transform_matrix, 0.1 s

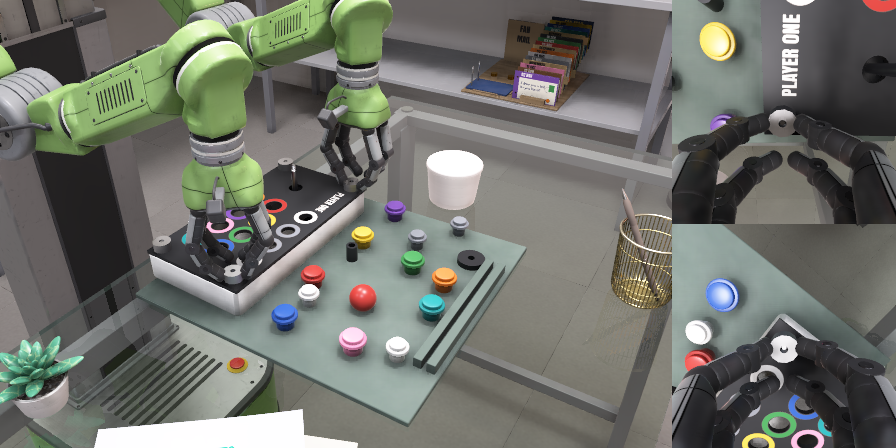R 438 -131 70, 0 0 -100, -78 -62 0, 15, tips 19 -15 147, 18 16 147, -18 9 147, -18 -12 146. L 453 142 68, 0 0 -100, -100 3 0, 17, tips 18 14 147, 18 -19 147, -18 -9 147, -18 11 146. Base. Camera 912 -600 551, -47 69 -55, 84 55 -2
right matrix: 0.622 -0.783 0.000 0.438 -0.783 -0.622 -0.001 -0.131 0.001 0.001 -1.000 0.070; gripper: 0.015; thumb: 0.019 -0.015 0.147; index: 0.018 0.016 0.147; middle: -0.018 0.009 0.147; ring: -0.018 -0.012 0.146
left matrix: -0.030 -1.000 -0.005 0.453 -1.000 0.030 -0.004 0.142 0.004 0.004 -1.000 0.068; gripper: 0.017; thumb: 0.018 0.014 0.147; index: 0.018 -0.019 0.147; middle: -0.018 -0.009 0.147; ring: -0.018 0.011 0.146
base: 0.000 0.000 0.000

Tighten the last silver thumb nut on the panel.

right matrix: 0.622 -0.783 -0.002 0.438 -0.783 -0.622 0.000 -0.132 -0.001 0.002 -1.000 0.069; gripper: 0.014; thumb: 0.019 -0.015 0.146; index: 0.018 0.015 0.147; middle: -0.018 0.004 0.147; ring: -0.018 -0.008 0.146
left matrix: -0.030 -1.000 -0.005 0.454 -1.000 0.030 -0.003 0.142 0.003 0.005 -1.000 0.067; gripper: 0.015; thumb: 0.018 0.013 0.146; index: 0.018 -0.018 0.147; middle: -0.018 -0.004 0.147; ring: -0.018 0.006 0.146
